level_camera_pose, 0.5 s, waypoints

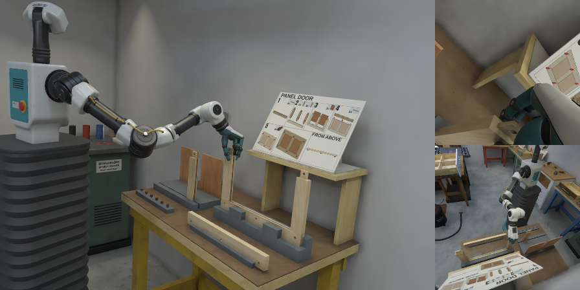R 90 334 1511, 15 97 -18, 79 0 61, 17, tips 14 24 125, 24 56 126, 7 56 126, -10 43 56, -22 41 51. Base. Camera 607, 1 19 98, 100 -8 0
R523583628515597482579500561017t500500500i500500500m500500500r500500500l500500500 B500500500

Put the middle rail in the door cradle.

R521577630515597481579500561041t501495500i500518500m500518500r500497508l501497506
